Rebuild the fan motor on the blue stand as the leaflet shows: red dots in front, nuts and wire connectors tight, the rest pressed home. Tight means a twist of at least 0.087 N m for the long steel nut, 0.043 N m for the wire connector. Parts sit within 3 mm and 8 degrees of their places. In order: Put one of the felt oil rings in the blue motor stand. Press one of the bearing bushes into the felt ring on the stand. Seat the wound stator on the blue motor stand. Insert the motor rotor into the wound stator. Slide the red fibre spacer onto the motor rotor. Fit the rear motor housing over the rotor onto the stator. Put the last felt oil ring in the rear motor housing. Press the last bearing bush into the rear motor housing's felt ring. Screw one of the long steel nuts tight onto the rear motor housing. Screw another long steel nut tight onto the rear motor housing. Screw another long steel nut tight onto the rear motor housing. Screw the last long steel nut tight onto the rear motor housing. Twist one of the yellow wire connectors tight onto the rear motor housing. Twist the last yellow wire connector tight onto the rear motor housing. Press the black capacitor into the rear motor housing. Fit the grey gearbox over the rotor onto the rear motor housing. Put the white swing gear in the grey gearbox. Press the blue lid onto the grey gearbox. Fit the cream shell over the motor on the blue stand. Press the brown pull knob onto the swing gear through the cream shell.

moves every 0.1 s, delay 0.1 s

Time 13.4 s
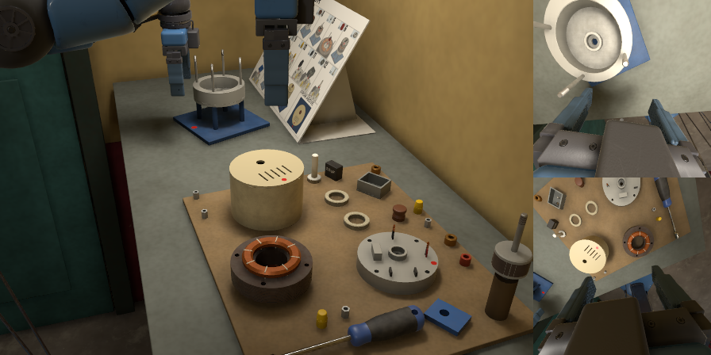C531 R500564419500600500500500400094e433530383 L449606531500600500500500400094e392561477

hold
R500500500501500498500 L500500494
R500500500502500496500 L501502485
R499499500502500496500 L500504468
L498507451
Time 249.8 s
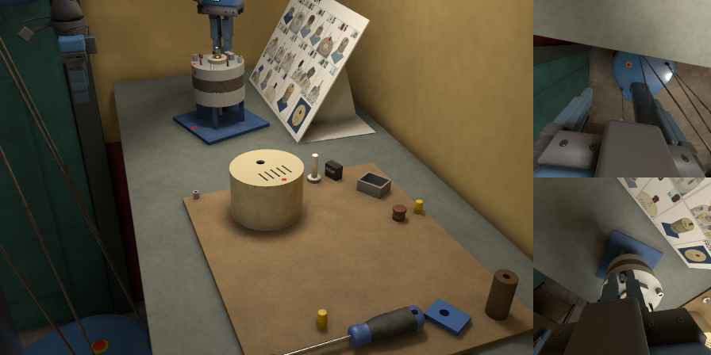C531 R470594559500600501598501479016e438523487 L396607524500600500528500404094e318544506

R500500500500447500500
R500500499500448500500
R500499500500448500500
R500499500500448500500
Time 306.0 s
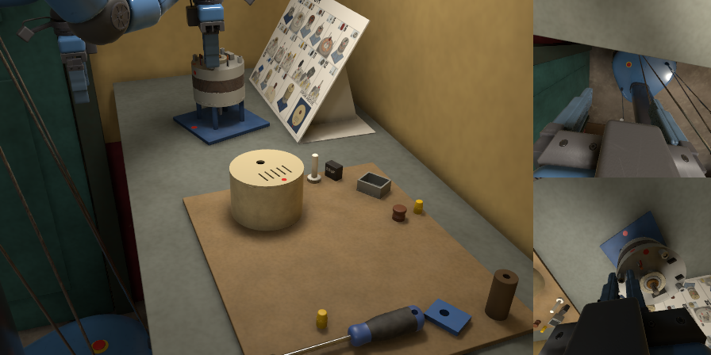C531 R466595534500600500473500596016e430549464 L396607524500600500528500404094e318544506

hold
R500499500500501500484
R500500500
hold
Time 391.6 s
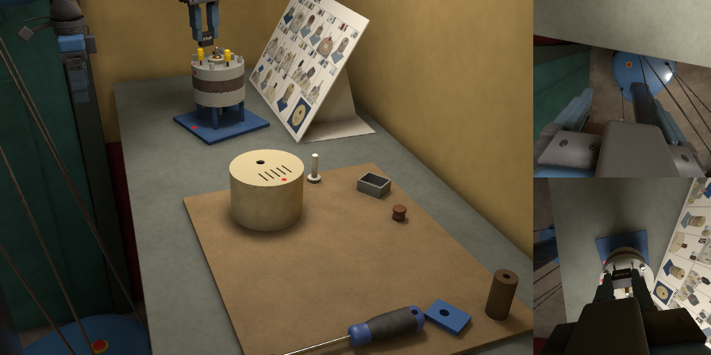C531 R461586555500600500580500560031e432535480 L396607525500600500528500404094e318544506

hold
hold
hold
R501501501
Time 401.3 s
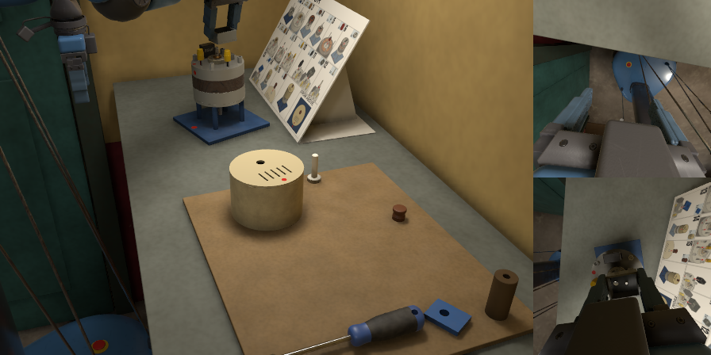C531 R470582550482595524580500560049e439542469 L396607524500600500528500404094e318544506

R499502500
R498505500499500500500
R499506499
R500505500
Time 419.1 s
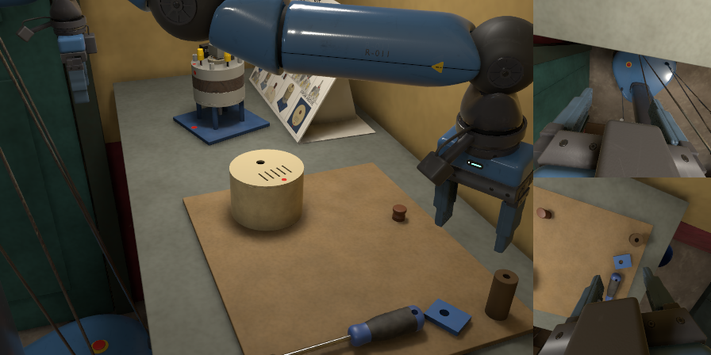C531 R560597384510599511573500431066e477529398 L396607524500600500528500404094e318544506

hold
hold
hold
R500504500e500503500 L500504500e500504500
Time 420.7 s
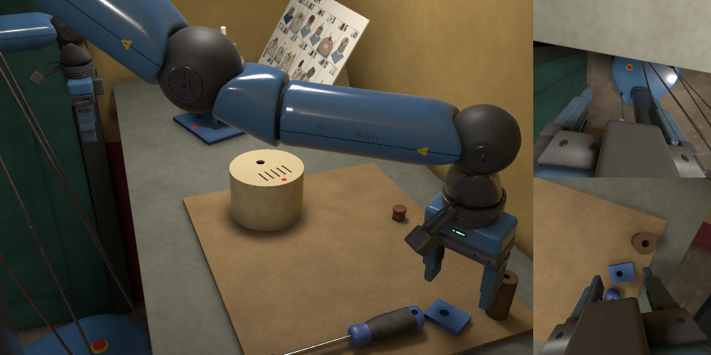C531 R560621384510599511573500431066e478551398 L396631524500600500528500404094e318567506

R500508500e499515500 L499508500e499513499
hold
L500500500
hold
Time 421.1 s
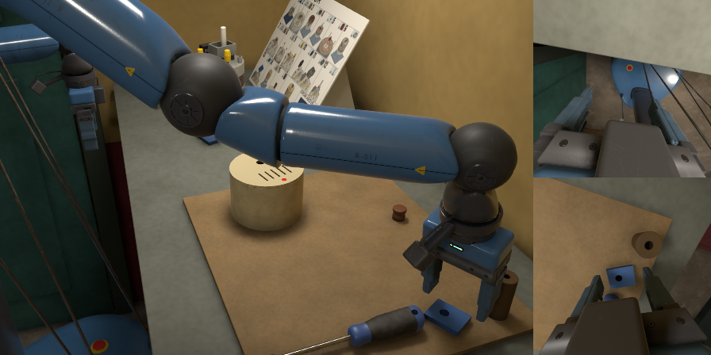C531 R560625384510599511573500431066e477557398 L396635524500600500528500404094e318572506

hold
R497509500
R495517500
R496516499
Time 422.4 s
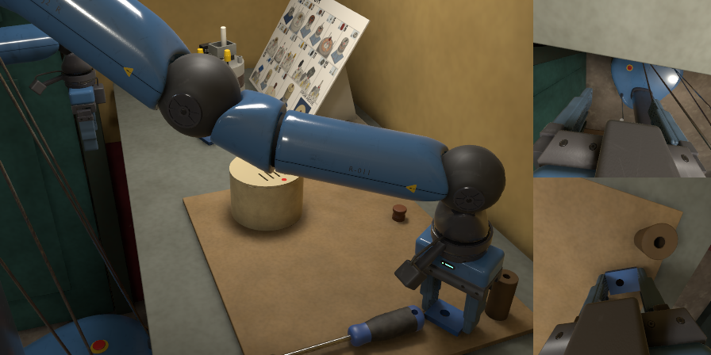C531 R559632384511599511572500431049e477557398 L396635524500600500528500404094e318572506

R500493500e500493500 L500493500e500493500
R499486500e500484500 L500486500e500485500
R499479500e500479500 L500480500e500479500
R499475500e499479500 L499476500e500478500
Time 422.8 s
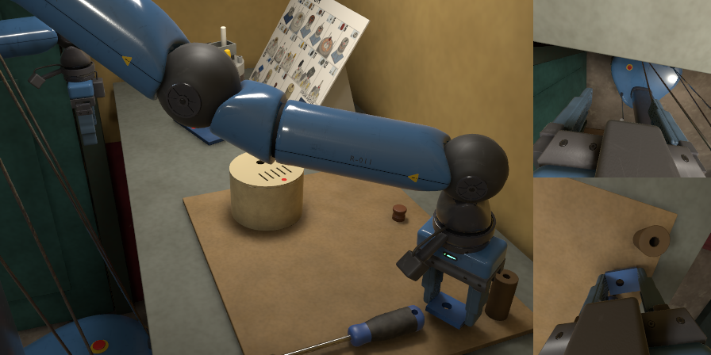C531 R559628384511599511572500431049e477554398 L396631524500600500528500404094e318569506

R500472500e499480500 L499473500e500478499
R500476501e500480500 L500476500e500479499
R500480501e500479500 L500480500e500480500
R500480500e500479500 L500480500e500480500
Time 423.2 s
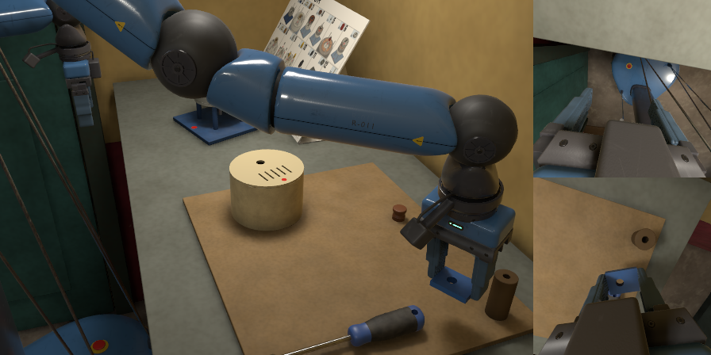C531 R559618384511599511572500431049e477545398 L396621524500600500528500404094e318559506

R500480500e500479499 L500480500e500480500
R500480500e500479500 L500480500e500480500
R500479500e500480500 L500480500e500480500
R500479500e500480500 L500480500e500480500
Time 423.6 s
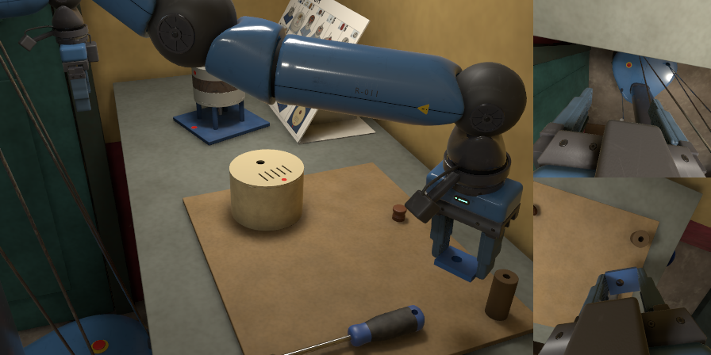C531 R559609384510599511572500431049e477536398 L396612524500600500528500404094e318550506

R499482500e501479500 L500482500e500480500
R499488500e502478499 L500487500e500481500
R500494500 L500494500
hold
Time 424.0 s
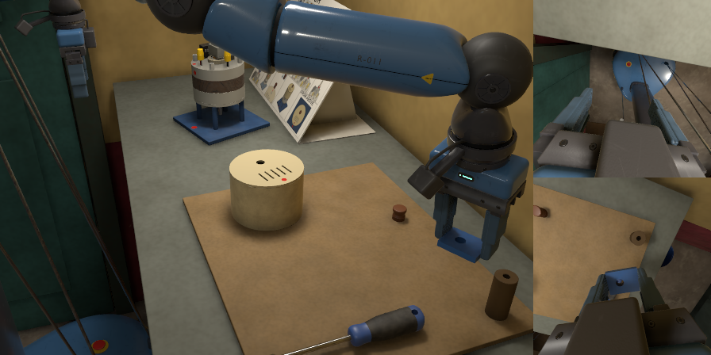C531 R559601384510599511572500431049e477526398 L396604524500600500528500404094e318541506

hold
hold
hold
R501493506500501501500
R501487515500503501500
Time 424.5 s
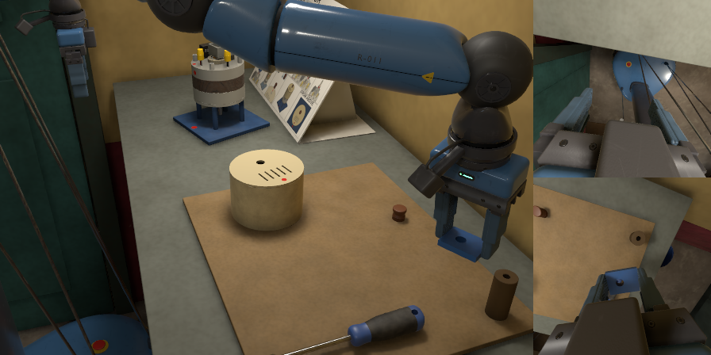C531 R559601384511599511572500431049e477526398 L396604524500600500528500404094e318541506

R501484532500507502500
R500484547501511504500
R500485555501513504500
R497487558500514504500
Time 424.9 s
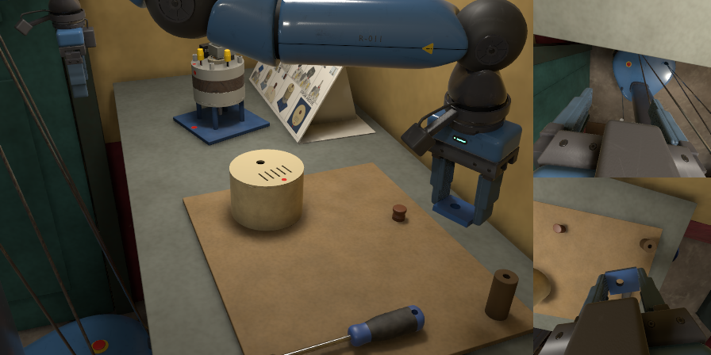C531 R559595397508599510564502424049e476529405 L396604524500600500528500404094e318541506

R494487560499514504500
R492486561500514504500
R489488560500515504500
R488489559499515504500
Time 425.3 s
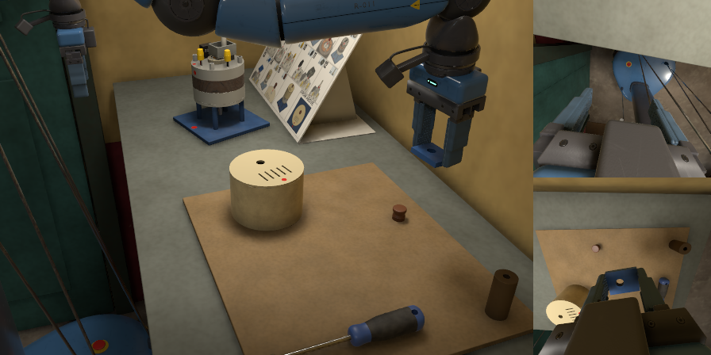C531 R557589420505600508549504413049e474533418 L396604525500600500528500404094e318541506

R486489559498515503500
R483488559498515502500
R479490557498515502500
R476491556499515502500
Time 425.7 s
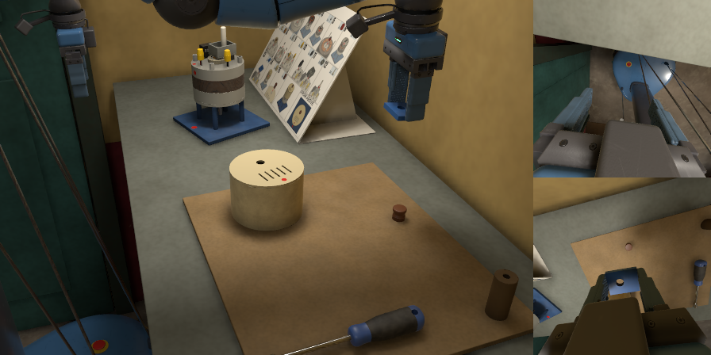C531 R550584450502600504524504403049e471534431 L396604524500600500528500404094e318541506

R474491556498515502500
R473490555498515501500
R473489555498515500500
R471490555498516500500
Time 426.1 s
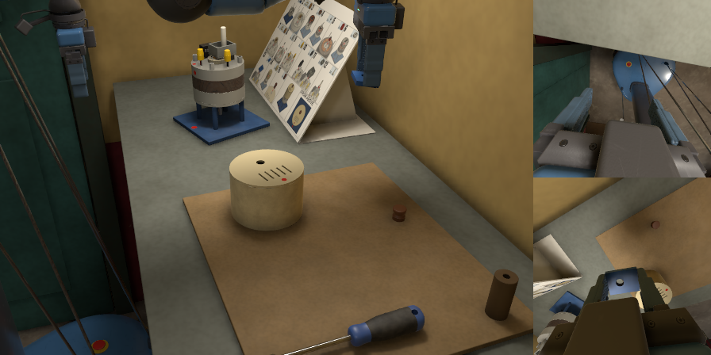C531 R539580475501600501501501400049e466535443 L396604524500600500528500404094e318541506

R469491553498516500500
R467493550498516500500
R465493549498516499500
R463492548498516498500
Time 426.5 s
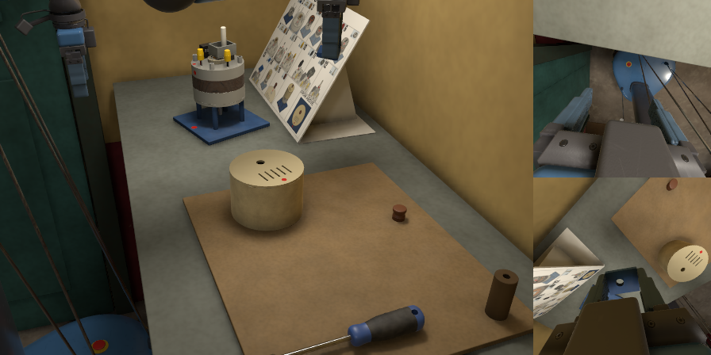C531 R525576498501600497476497403049e460534455 L396604525500600500528500404094e318541506

R460492547498516498500
R458493546498516498500
R456493544498516498500
R454493541499517497500
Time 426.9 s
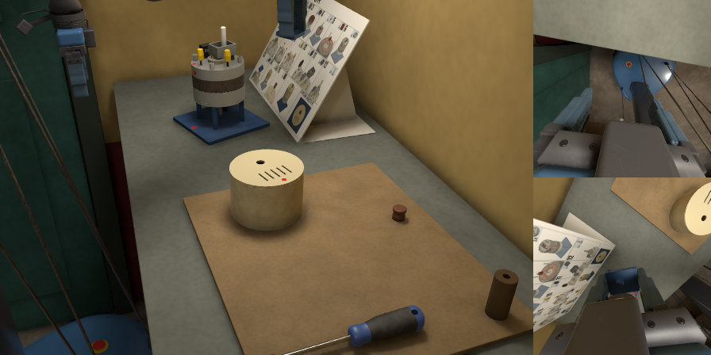C531 R509573517503600493456495410049e452532466 L396604524500600500528500404094e318541506

R452495538499517496500
R451497535499517496500
R452500533500516496500
R457502530501515496500
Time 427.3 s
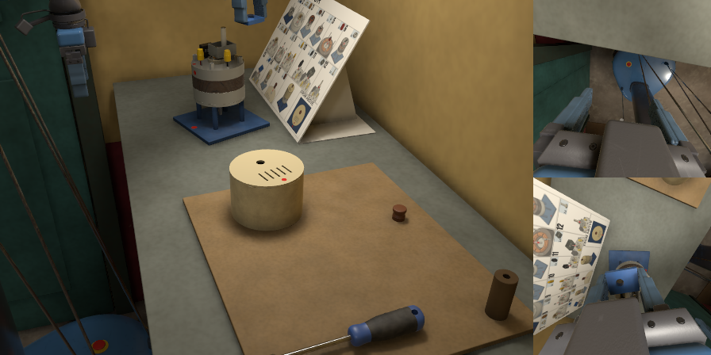C531 R488571534506599490434496425049e442531476 L396604525500600500528500404094e318541506

R469505522500511498500
R482507512500506499500
R493505504
R499502500
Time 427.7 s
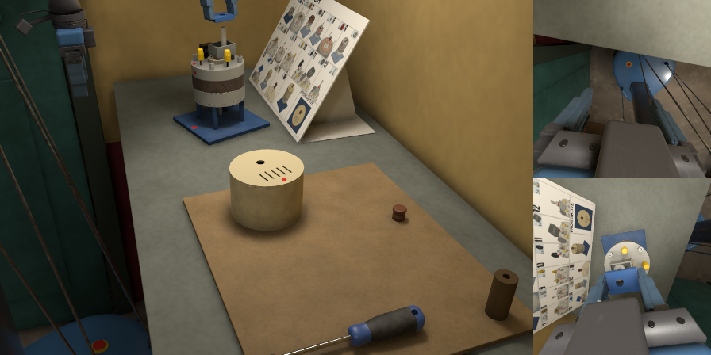C531 R471573546509599488420500439049e434529481 L396604525500600500528500404094e318541506

hold
hold
R499500500
R500502501
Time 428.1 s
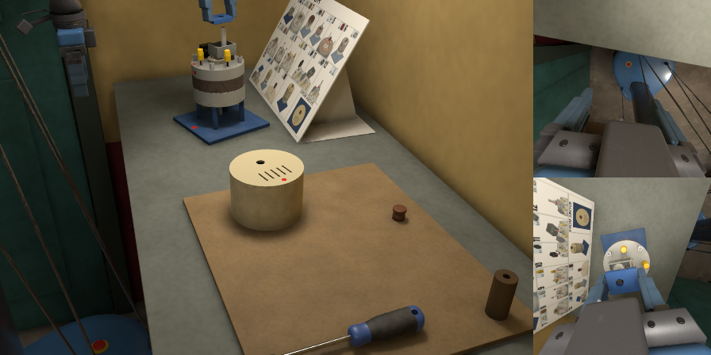C531 R471573546509599488420500440049e434530481 L396604524500600500528500404094e318541506

R501504502
R502504503500501499500
R502504503
R501505501
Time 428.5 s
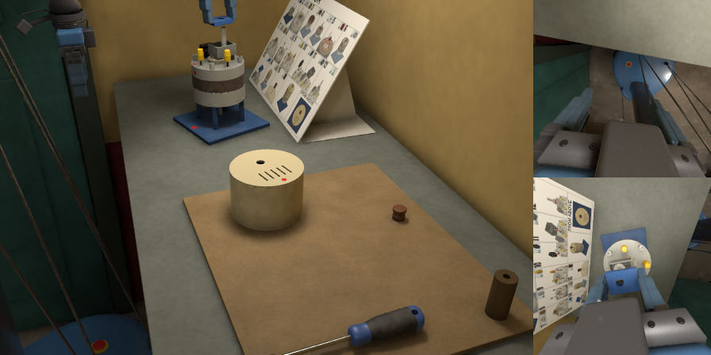C531 R471575547509599488420500440049e434529481 L396604524500600500528500404094e318541506

R501505500
R500505500
R500505500
R500506500
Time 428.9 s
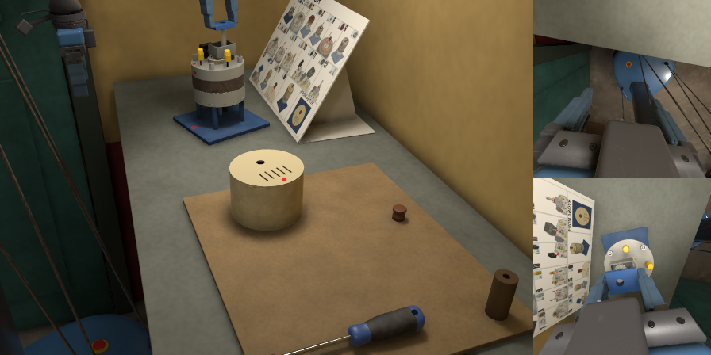C531 R471577547509599488420500440049e434529482 L396604524500600500528500404094e318541506

R500506500
R500505500
R500505500
R500506500
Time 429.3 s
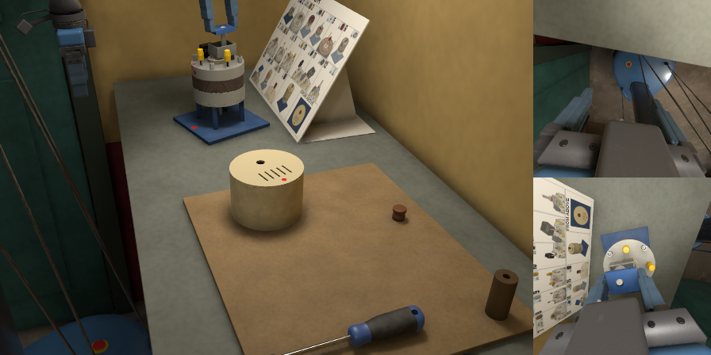C531 R471580547509599488420500440049e434529481 L396604524500600500528500404094e318541506

R500506500
R500505500
R500505500
R499505499
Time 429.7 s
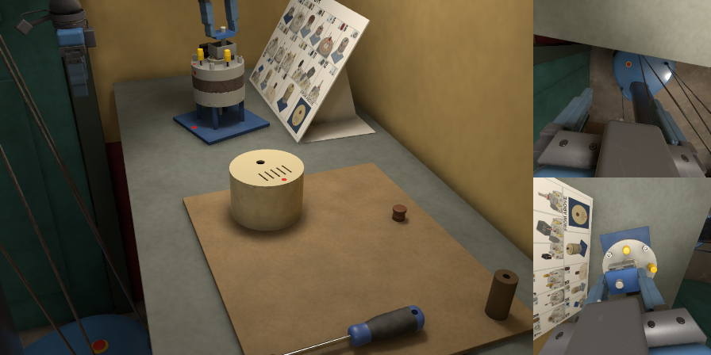C531 R471582547509599488420500440049e434529481 L396604524500600500528500404094e318541506

R499505499
R500506500
R500506501
R500505501
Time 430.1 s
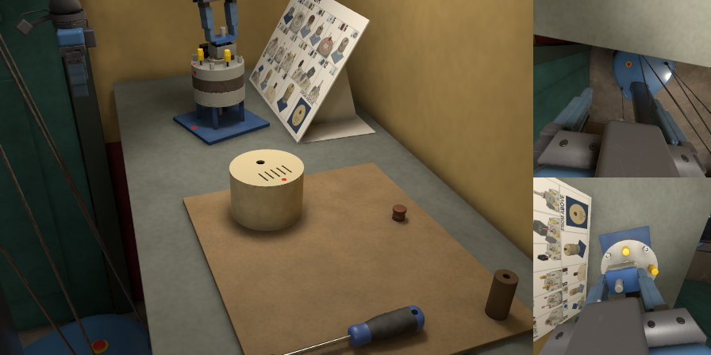C531 R471584547509599488420500440049e434530481 L396604524500600500528500404094e318541506

R499505500
hold
R500500500
hold
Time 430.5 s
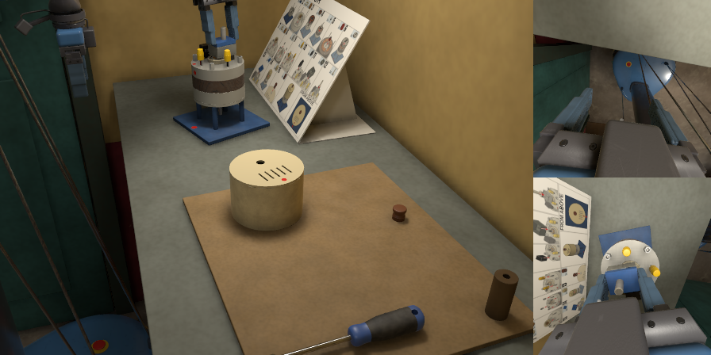C531 R471586547510599488420501440049e434529481 L396604524500600500528500404094e318541506

hold
R499500500
hold
hold
R499502501
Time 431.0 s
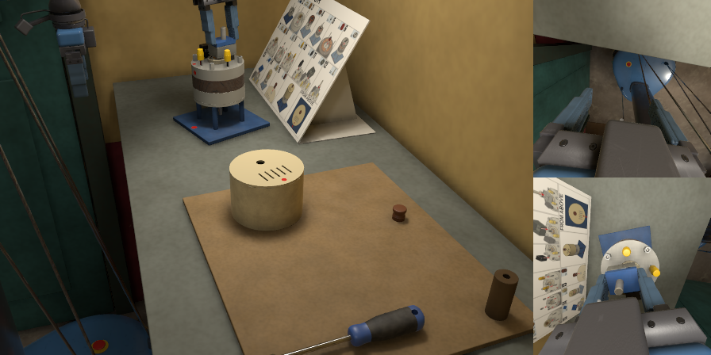C531 R471586547510599488420501440049e434529481 L396604524500600500528500404094e318541506

R499504501
R499506501
R499507501
R499508501
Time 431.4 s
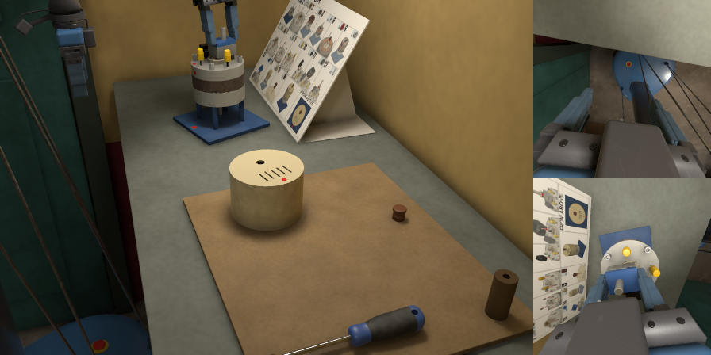C531 R471586547510599488420501440049e434529481 L396604524500600500528500404094e318541506

R499509501
R500510501
R500509501
R499505501
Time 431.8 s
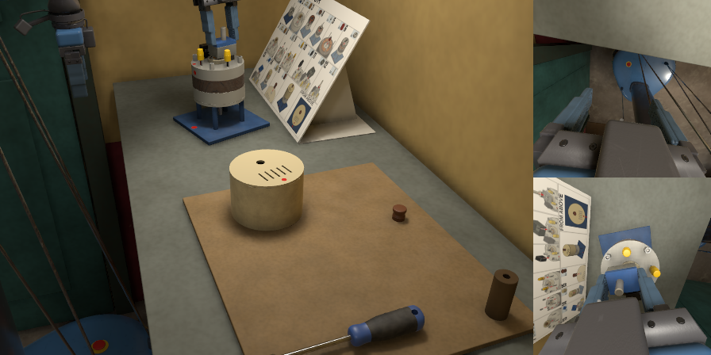C531 R472586547509599488420500440049e435528482 L396604524500600500528500404094e318541506

R499501501
hold
R499500501
hold
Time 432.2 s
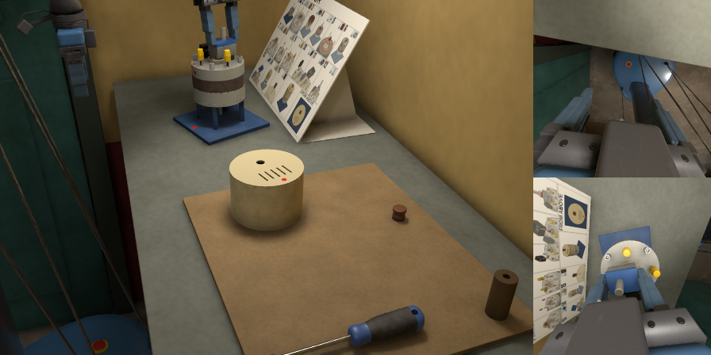C531 R472586547509599488420500440049e434529481 L396604524500600500528500404094e318541506

hold
R499500501500500500514
R499500501500500500508
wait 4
R500500501
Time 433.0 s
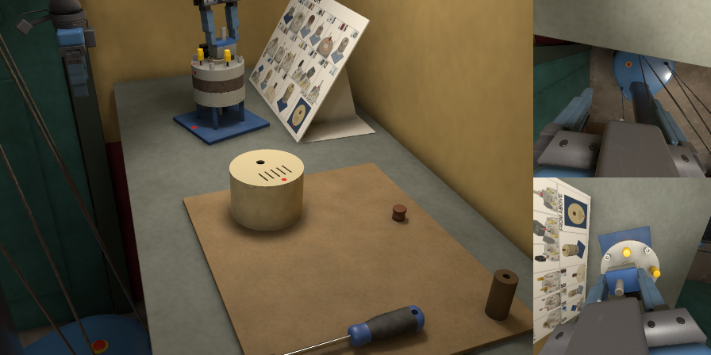C531 R472586547509599488420500440049e434529481 L396604524500600500528500404094e318541506

hold
hold
hold
R500499500
